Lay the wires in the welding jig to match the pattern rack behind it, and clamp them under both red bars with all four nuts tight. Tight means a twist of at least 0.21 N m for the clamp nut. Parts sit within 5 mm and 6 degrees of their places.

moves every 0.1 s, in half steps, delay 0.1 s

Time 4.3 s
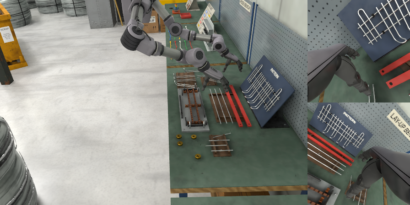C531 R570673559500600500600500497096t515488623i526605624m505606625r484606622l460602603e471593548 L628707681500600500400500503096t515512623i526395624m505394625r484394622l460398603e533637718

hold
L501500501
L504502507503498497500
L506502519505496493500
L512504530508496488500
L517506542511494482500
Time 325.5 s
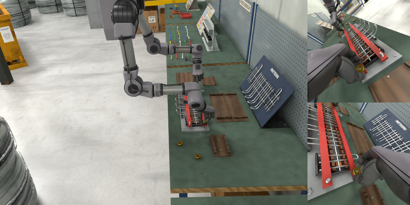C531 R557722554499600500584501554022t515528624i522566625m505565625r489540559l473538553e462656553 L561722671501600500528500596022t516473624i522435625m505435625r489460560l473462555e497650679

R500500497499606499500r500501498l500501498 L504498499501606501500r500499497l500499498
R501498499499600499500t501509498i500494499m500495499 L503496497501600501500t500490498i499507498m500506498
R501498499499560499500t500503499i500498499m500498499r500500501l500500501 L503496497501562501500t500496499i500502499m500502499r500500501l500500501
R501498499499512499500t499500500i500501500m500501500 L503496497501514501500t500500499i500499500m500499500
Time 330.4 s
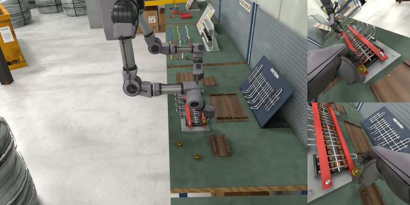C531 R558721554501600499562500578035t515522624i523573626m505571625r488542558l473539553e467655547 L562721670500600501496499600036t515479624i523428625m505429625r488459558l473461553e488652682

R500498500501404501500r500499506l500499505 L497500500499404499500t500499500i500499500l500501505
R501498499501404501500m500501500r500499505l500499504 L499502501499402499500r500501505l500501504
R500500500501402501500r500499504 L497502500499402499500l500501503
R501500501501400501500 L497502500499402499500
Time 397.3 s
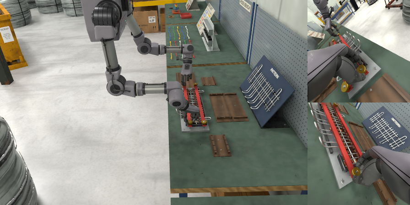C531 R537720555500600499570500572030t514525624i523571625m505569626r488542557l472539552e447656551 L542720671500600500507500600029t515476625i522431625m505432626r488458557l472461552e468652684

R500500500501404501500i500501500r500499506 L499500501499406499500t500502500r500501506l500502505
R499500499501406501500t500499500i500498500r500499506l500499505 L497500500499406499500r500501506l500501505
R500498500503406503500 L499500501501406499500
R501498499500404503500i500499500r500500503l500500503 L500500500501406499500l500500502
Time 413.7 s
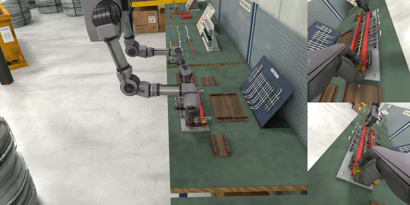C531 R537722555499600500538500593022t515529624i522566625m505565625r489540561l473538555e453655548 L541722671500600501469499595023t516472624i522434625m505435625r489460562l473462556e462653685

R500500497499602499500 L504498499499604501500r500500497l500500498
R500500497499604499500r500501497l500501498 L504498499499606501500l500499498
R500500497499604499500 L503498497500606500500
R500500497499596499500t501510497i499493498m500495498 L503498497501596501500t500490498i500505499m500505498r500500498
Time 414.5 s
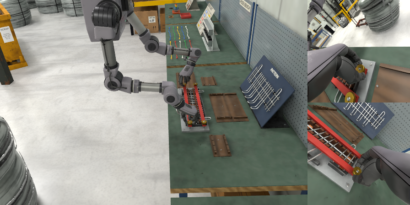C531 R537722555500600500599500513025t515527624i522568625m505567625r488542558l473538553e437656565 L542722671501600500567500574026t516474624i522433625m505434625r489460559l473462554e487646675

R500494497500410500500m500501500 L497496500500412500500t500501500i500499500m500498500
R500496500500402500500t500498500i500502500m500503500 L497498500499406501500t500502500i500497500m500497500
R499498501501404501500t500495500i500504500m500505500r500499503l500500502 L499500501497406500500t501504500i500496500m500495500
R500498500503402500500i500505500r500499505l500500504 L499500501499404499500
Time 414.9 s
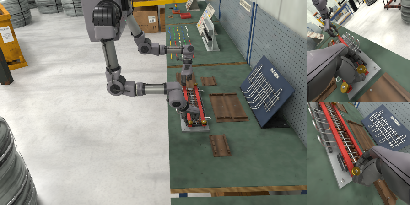C531 R537721555500600499571501570029t515526624i523570626m505569625r488542558l473538553e447656551 L542721671499600501509499600030t515476624i522431625m505432625r489460559l473462554e469652684

R500498500504404502500i500502500r500499506l500500505 L497500500499406499500t500502500m500497500r500500502l500500501
R503498500501404501500r500499505 L497500500499404499500r500500504l500500503
R503498500501404501500l500500502 L500500500499404499500r500500505l500500504
R500498500501404501500r500500502l500500501 L500502500501406499500r500500504l500500504
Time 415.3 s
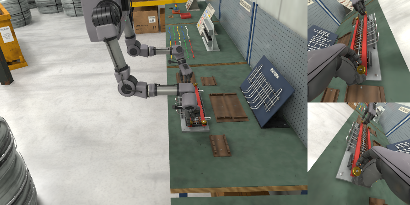C531 R538721555501600499510501599036t515522624i523573626m505572625r489540565l473538558e466652548 L542721671499600500443500582035t516479624i523428625m505428625r489460562l473462556e451655683

R500498500501404501500 L499502499501406499500
R500498503500404503500t500502500i500497500m500498500 L497502500501406499500t499498500i500501500m500502500r500500502
R501500504500402503500t500505500i499494500m500495500 L499504501501404499500t499495500i500504500m500505500
R503502503500410503500 L500506500501412499500m500505500
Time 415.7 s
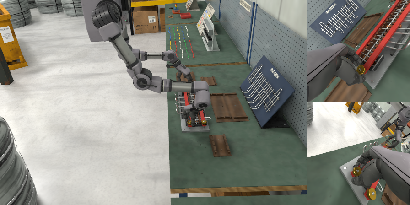C531 R538722554501600499445501583034t515523624i523571626m505571625r489540566l473538559e484645555 L541721671499600499404499528034t515478624i523429625m505429625r489460566l473462559e440656669

R500502503501438501500t500504500i499494500m500495500 L500506497503440497500t500496500i500504500m500505500
R499500501t500504500i500498500m500501500 L500504497t500496500i500504500m500505500
R500500500499512501500t500504500m500501500 L499504499503514500500t500501500i500504500m500505500
R500500500499540501500t500503499i500496499m500498499 L500502500500542500500i500504500m500501500
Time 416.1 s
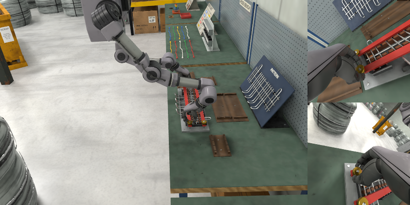C531 R538722555500600500420500560026t515527625i522567626m505568625r489540566l473538559e489642558 L541722671500600500400500494025t515474624i522433625m505434626r489460566l473462559e439656663

R499502501500570500500t501507498i499492498m500494498r500500498l500500498 L499502501500570500500t501496499i500501500m500502499
R497502500501592499500t502512496i499489497m500492497r500500497 L497502500500592500500t501489498i500502499m500503498r500500498l500500499
R499500499501600499500t502513496m500493498l500500497 L499500499499600501500t501484496i500505498m500506497r500500497l500500497
R500500497501604499500r500500497 L500498500499604501500i499507498m500507497
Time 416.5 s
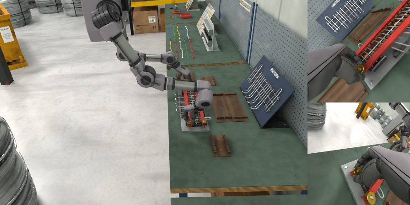C531 R537722555500600499463501593023t515528624i522566626m505566624r489540564l473538557e475649550 L541723671500600501412500547023t515473624i522434625m505435625r489460565l473462559e445656677

R501500499501604499500r500500497l500500498 L503498500499604501500r500500497
R500500497501604499500l500500498 L503498500499606501500m500508498r500500497l500500498
R500500497501604499500r500500497l500500498 L503498500499604501500l500500498
R500500497500602497500 L501498499499602501500m500507498r500500497l500500498
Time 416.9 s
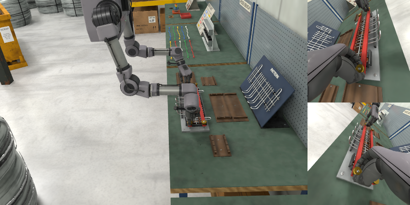C531 R537722555499600500538501593023t515529624i522566625m505566625r489540561l473538555e453655548 L541723671500600501470499595022t516472624i522434625m505435625r489460561l473462555e463653685

R500500497500602497500r500501497l500501498 L501498499499602501500l500499498
R500500497499604499500 L503498497499604501500r500499497l500499498
R500500497499604499500 L503498497501604501500
R500500497499598499500t501512497r500501499l500501498 L503498497501600501500t499487496r500499498l500499498
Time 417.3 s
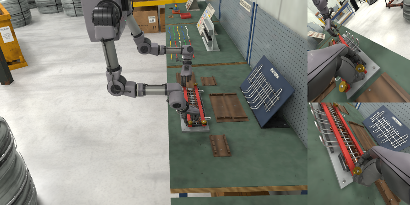C531 R537722555499600501591501541023t515529624i522566626m505566625r488541557l473539553e439656561 L541723671501600500543500590022t516472624i522434625m505435625r488459558l473462553e483648677

R501498499499560499500 L502498496500562503500
L502496496501524501500
R500498497497504500500t501513497r500501499l500501499 Lt499487497r500499499l500499499
L502498496501502501500
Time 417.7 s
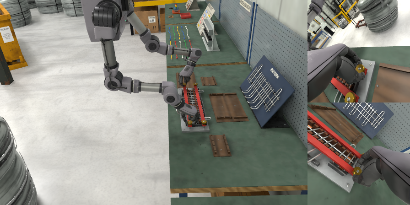C531 R537722555500600501600500506023t515528624i522566625m505565625r488542557l472539551e437656568 L541723671501600500573500569022t515472624i522435625m505436625r488459557l472461551e490645673

hold
Lt499491498i500504499m500504498r500499499
R500500497500498500500t501510498i499493499m500496499 L502498496500498500500t499492498i500503499
R500498497500496500500t500503499i500498499m500499499 L501498499500496500500t500497500i500501500m500501500r500500501
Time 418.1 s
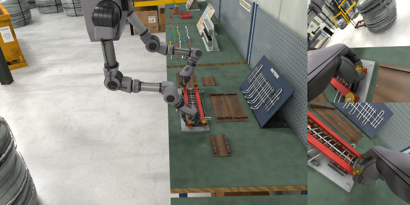C531 R537722555500600500600500505023t515528624i522566626m505566625r488543556l472540550e437656569 L541722671500600500573500568023t515473624i522434625m505435625r488457556l472460551e490645672

R500498497500488500500t500499500i500501500m500501500 L501496499500488500500t500500499i500499500m500500501r500501501
R500496497500458500500 L501494499500458500500t500501500m500499500
R501494499500426500500t500499500m500501500 L501494499500426500500
R501494499500408500500t500499500i500501500m500501500 L497498503500408500500t500501500i500499500m500499499
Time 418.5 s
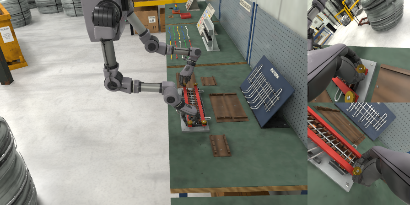C531 R537722555500600500597500525026t515526624i522568626m505567625r488543556l472540550e439656562 L542722671500600500557500582026t515474624i522432625m505434626r488458557l472460551e484648677

R500496500501402501500t500497500i500502500m500503500 L497498503500406500500t500502500i500497500m500497500
R500496500501402501500t500495500i501505499m500504500r500499503l500499503 L497500500499404499500t500505500i501495500m500493500r500501502l500501502
R500496500501402501500m500504500r500499505l501498505 L499500499499404499500t500504500m500494500r500501505l500501504
R500498500501404501500i500502500r500499505l501497506 L497500503499404499500i500498500r500502506l500501504
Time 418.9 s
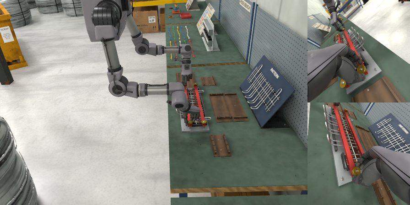C531 R538721555500600499558501581033t515523624i523571625m505570625r488542557l472540552e451655549 L542721671500600501491499600033t515478624i523429625m505430626r488459558l472460552e464653685

R501498501503406500500r500499506l500499505 L499500501499406499500r500501506l500501505
R501498501503404500500r500499505l500500504 L499502501499406499500r500500505l500501504
R501498501501402501500r500499504 L497502500499404499500r500500503l500501504
R501498501500404503500 L499502501501406499500
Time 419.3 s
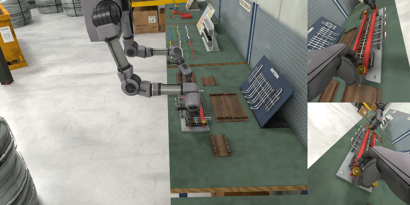C531 R538721554501600499492501600036t515521624i523572626m505572625r489541564l473538558e470651549 L541721671499600500429500571036t515479624i523428625m505427625r489460565l473462557e447656680

R501500501500406503500t500501500i500497500m500499500l500500501 L500502500501406499500t500498500i500502500m500502500r500500501
R501502501501404501500t500505500i499494499m500495500r500500501 L499504499501406499500t500495500i499505500m500505500
R501502501501408501500 L499506499501412499500m500505500
R500500503500440503500i499494500m500495500 L499506499503442497500t500496500i499505500m500505500
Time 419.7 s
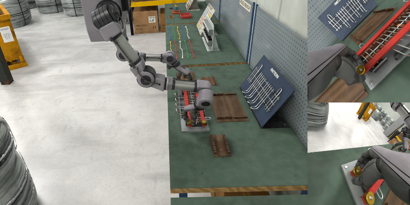C531 R538722554501600500431501572031t515524624i522569625m505569625r489540566l473538559e488643557 L541722671499600499401499511030t515476624i522431626m505431625r489460566l473462559e439656665

R500500503t500504500i500501500m500501500 Lt500496500i499506500m500505500
R499500501500512500500i500501500 L500502500503514500500m500505500
R500500500500542500500t500504500 L499502501501542501500t501499499i500502499m500501499
R499502501501572501500t500502499i500495499m500497499r500500499 L499504501501572501500t501493498i500503498m500503498r500500498l500500499
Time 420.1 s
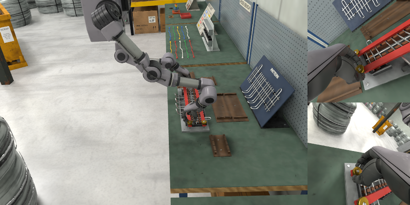C531 R538722555501600500424501565027t515527624i522569625m505569625r489540566l473538559e487643557 L542722671500600500400500502025t515474625i522435626m505435626r489460566l473462559e439656665

R499502501501592501500t501507498i499493499m500494499r500500497l500500498 L499504501500592500500t501487497i500506498m500505498r500500497l500500497
R497500500501602499500t501510497i499491498m500493498 L499500501500604500500t500486497i499507498m500506498
R500500500501602499500t501512497r500500497l500500497 L500500503499604501500r500500497
R500500500501606499500m500495498r500500497 L501500501499606501500i499508498m500506498r500500497l500500498
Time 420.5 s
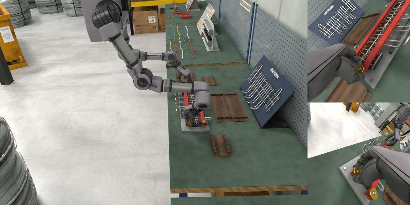C531 R537723555500600499481501598023t515529624i522566625m505567625r489540564l473538558e470651549 L541723671500600501422499563023t516473624i522435625m505435625r489460563l473462556e448656681

R501500499501604499500t502512497l500500498 L501500501499604501500l500500498
R501500499500602497500r500500497l500500498 L501500501499604501500r500500497l500500498
R501500499500604497500r500500497l500500498 L504500502499604501500l500499498
R501500499500604497500l500500498 L503500500499604501500
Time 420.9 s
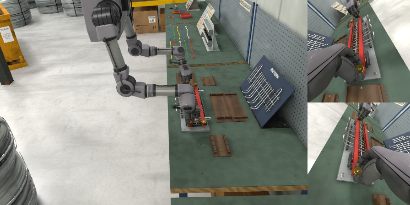C531 R537723555499600499554501584023t515529624i522567625m505566624r489540560l473538555e449656550 L541723671500600501487499599023t515473624i522435625m505435625r489460560l473462554e468652684

R501498499500604497500r500501497l500501498 L503500500499606501500t500487497r500499497l500499498
R501498499499604499500 L504500499501606501500
R501498499499596499500t500509498i500494499m500496499l500500499 L504498499501598501500t499491498i500505499m500505499r500500499
R501498499499558499500t500503500i500498500m500499500r500499501l500499500 L503498497500558503500t500497499i500502499m500502499r500501501
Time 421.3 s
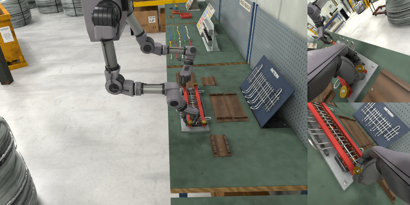C531 R537723555499600501597501523023t516529624i522567625m505566624r488541557l473539553e438656566 L541723672501600500559500581023t515473624i522435625m505435625r488459557l473461552e487646674

R501496499499510499500t500499500i500501500m500501500l500499501 L503496497501512501500t500501500i500500499m500500499r500501502l500500501
R502496496499462499500 L502496496501462501500i500499500m500499500
R500494497499424499500i500501500m500501500r500500501 L501494499500426500500t500501500m500499500
R501494499500408500500t500499500i500501500m500501500 L500496500500408500500i500499500m500498500
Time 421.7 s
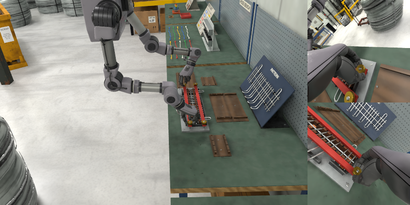C531 R537722555500600500597500526026t516527624i522569625m505567625r489540558l473538554e439656561 L542722671500600500557500582026t515475624i522433625m505434625r489460559l473461553e483648677

R500496500501406501500t500498500i500503500m500504500 L499496501500406500500t500503500i500498500m500497500
R500498500501404501500t500497500i500504500 L499498501499406499500t500504500i500495500m500495500r500500502l500501502
R500498500501402501500i500503500m500502500 L497500500499404499500t500504500r500500505l500501504
R500498500501402501500t500497500i500501500m500501500r500500503l500500503 L497502500499404499500t500502500m500497500r500500505l500501505
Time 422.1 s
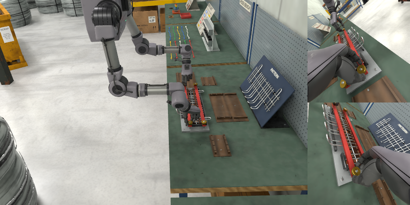C531 R537722555500600499558501582032t516525624i523572625m505571625r488541559l473538554e452655549 L542721671500600501492499600033t515478624i523429625m505430625r489460560l473462554e464653685

R501498501501406501500r500499505l500500504 L500500500499406499500r500500505
R501498501501406501500t500498500m500501501r500499506l500500504 L500500500499406499500l500500503
R501498501503404503500r500500504l500500503 L499502499499404499500
R500500500503402503500r500500503 L499502499501404499500
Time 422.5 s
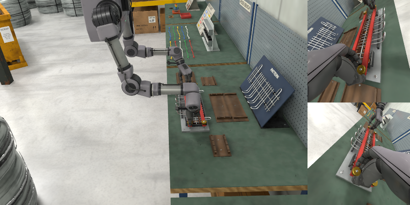C531 R538721555501600499493501600035t516522624i523572625m505572625r489540564l473538558e471651549 L542721671499600500430500572036t515479624i523428625m505428625r489460565l473462559e447656681

R500500500501402501500t500501500i500498500m500498500 L500502500501404499500t500498500i500502500m500501500
R500502503501404501500t500504500i499495500m500495500r500500501 L500504500501406499500t500495500i500505500m500505500
R500502503500410503500i499495500m500494500 L499506499501410499500
R500502503499440501500t499504500i499494500m500495500 L500504497503442497500t500496500i499505500m500505500
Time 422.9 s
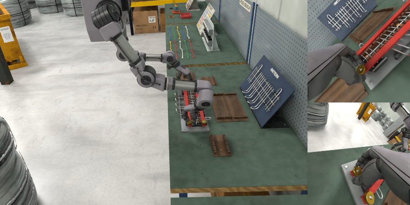C531 R538722555501600500431500572030t516524624i522569626m505569626r489540566l473538559e488642557 L541722671499600499401499510030t515476624i522431625m505430625r489460566l473462560e439656665

R499502501499472501500t499503500i500499499m500500499 L500504497503474497500t500496500i499505500m500505500
Rt500503500i500499499 L500504500503492500500t500501500i499505500m500505500
Rt500501500i500497500m500498500 Li500501500m500502500
Rt501506499i499494500m500494499r500500499l500500499 L497502500t500494499i500503499m500501499
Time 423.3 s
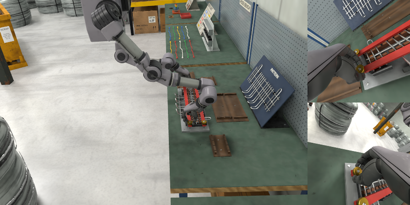C531 R538723555500600500418500557026t515527624i522568625m505568625r489540566l473538559e490641559 L542722671500600500400500491025t515475625i522435626m505435626r489460566l473462560e439656661

Rt501511497i499491498m500491498r500500497l500500497 Lt501487497i500504498m500503498r500500497l500500497
R500500500500502500500t502513496i499491497m500492497 L497502500500504500500t501484496i499507498m500505498
R500500500500520500500t502514496i499491497m500491497r500500497 L500500500500520500500i499508498m500507498r500500497
R500500500500544500500r500500497l500500498 L500500500500544500500i499509498r500500497l500500498
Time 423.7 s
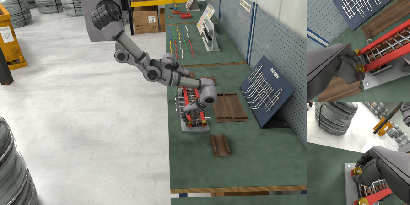C531 R538723555500600500419500559023t515528624i522566625m505565625r489540563l473538556e490642558 L541723671500600500400500494023t515472624i522434625m505435625r489460563l473462557e439656662

R500500500500572500500l500500498 L500500500500572500500l500500498
R501500499501592499500i499492498r500500497l500500498 L500500500499592501500r500500497l500500498
R501500499501602499500r500500497l500501498 L501500501499602501500r500499497l500500498
R500500497501606499500 L501500501499606501500
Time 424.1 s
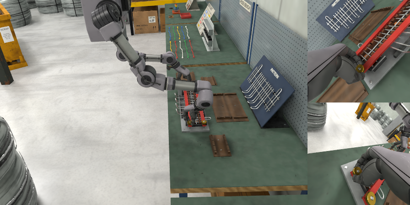C531 R538723555500600499463500593023t515528624i522566625m505565625r489540560l473538554e475649550 L541723671500600501412499548022t515472624i522435625m505435625r489460560l473462555e445656677

R500500497501602499500m500493498r500501498l500501498 L500500500499602501500r500499498l500499498
R500500497501606499500 L501500501499604501500
R500500497501606499500 L501500501499604501500r500499498l500499498
R500500497499606499500i499491498r500501499l500501499 L503500500499606501500
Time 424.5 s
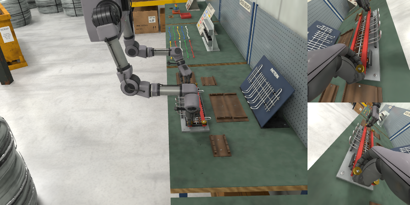C531 R537723555499600500537500593023t516528624i522566625m505565626r488541558l473539552e454655548 L541723671500600501468499595022t515472624i522435625m505435625r488459557l473461553e462653685

R500500497499606499500 L503500500499606501500
R500500497499602499500 L503500500500602503500r500499499l500499499
R500500497499604499500t500513496r500501499l500501499 L501500499501604501500
R500500497499596499500t500510498i499493498m500494498 L501500499501598501500t500490498i500506498m500504498
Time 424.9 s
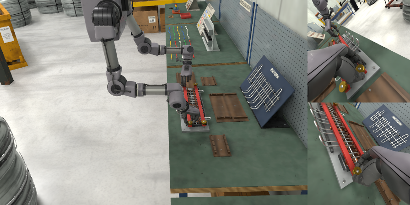C531 R537723555499600501591501541023t516528624i522567626m505565626r488542557l472540551e439656561 L541723671501600500543500590022t516472624i522435626m505436625r488458556l472460551e483648677

R499498499499556499500t500504499i500498499m500498499 L501498499501558501500t500497499i500502499m500501499
R499498499499512499500t500500499i500501500m500501500r500499501l500499501 L503498497501514501500t500501500i500499500m500499500r500501501l500501501
R500496497497462500500t501500500 L500496497501462501500
R500494497497426500500t500499500i500501500m500501500 L501494499501426501500i500499500m500499500
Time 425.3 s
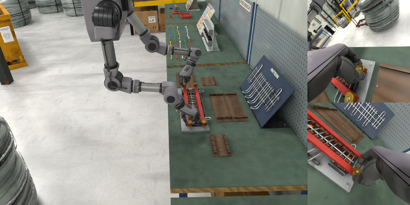C531 R537723555500600501599500512025t516527624i522568626m505566626r488542557l472540551e438656565 L542722671500600500568500573025t516474624i522433626m505434625r488458556l472461551e487646675

R500494500500408500500i500501500m500501500 L499496501501410501500t500501500m500499500
R500496500501404501500t500497500i500503500m500503500 L499498501500404500500t500502500i500497500m500497500
R500496500501402501500t500495500i500505500m500507500r500499502l500499502 L497498500499402499500t500505500i501494500m500494500r500501503l500501502
R500498500503402500500t499496500i500503499m500505499r500499505l500499504 L497498500499404499500r500501505l500501504
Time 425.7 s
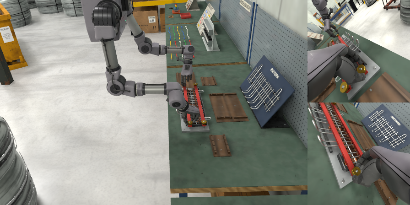C531 R537722555500600499572501570030t516525624i523570626m505568626r488541557l472539552e447656551 L542722671500600501509499600029t515476624i522431626m505432625r488458556l473461552e469652684

R501498501503404500500r500499506l500498505 L500500500499406499500i500497500r500501505l500501505
R503498500501404501500r500499506l500499505 L500502500499406499500t500501500r500501506l500501505
R501498501501404501500r500500504 L500500500499404499500i500501500r500501505
R501498501503402503500l500500502 L499500499500404497500l500500502
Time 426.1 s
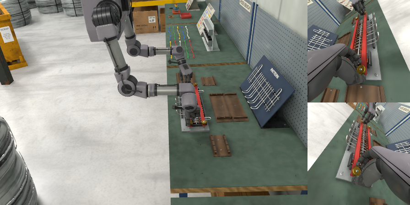C531 R538722555501600499511501599036t515522624i523573625m505573625r489540564l473538558e465652548 L541721671499600500444500583037t515479624i523427626m505428625r489460563l473463558e451655683

R501498501503402503500l500500501 L499502499501404499500l500500501
R501498501501402501500t500501500m500499500r500500501l500500501 L500502500501404499500t500499500i500502500m500501500l500500501
R500500503501404501500t500504500i500497500m500496500 L500504500501404499500t500496500i499506500m500505500
R500502503501410501500 L499506499501412499500
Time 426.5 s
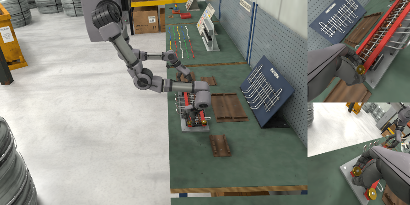C531 R538722554501600500444501583035t515522624i523573625m505572625r489540566l473538559e484645555 L541722671499600499404499527035t515479624i523429626m505428625r489460566l473463559e440656669

R500502503500438503500i500497500m500496500 L500504497501442499500t500496500i499506500m500505500
Rt500503500i500497500m500496500 L501502499t500496500i500501499m500505500
R499500501500512500500t500503500i500497500m500501500 L500502500501512499500m500499500
R500500500500542500500i500497500 L499502501501540499500t500499500i500499500
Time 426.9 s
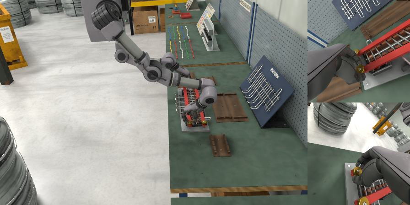C531 R538723555500600500420500559027t515526624i522569625m505568625r489540566l473538559e490642558 L542722671500600499400500494026t515474624i522434625m505434625r489460566l473463559e439656663

R499502499500572500500t500498500i500499500 L499502501501570499500t500496499i500504500m500502499
R500500500501592499500t500503499m500496499r500500499 L501500501500592500500t500491498i499508499m500506498r500499498l500500498
R499500501501600499500t501509498i500497499m500493499r500500497l500500498 L501498501500602500500t501487497i499509498m500508498r500500497
R501500501501604499500t501513497i500494499m500492498 L501498501499606501500l500500497
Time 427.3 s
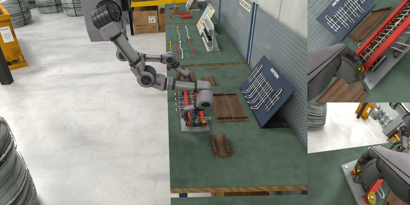C531 R538723555500600499463501593026t515528624i522568625m505569625r489540566l473538559e475649550 L541723671500600501411500546023t516473624i522434625m505434625r489460565l473463558e445656677

R500500500501604499500r500500497l500500497 L501498501499606501500t500487497i499508498m500507498r500500497
R500500500503606497500t501511497i499494499m500494498r500500497 L501498501499606501500r500500497l500500498
R500500500503602497500i499493498l500500498 L503498500499604501500m500506498l500500498
R500500500501604499500r500500497l500500498 L503498500499604501500r500500497l500500498
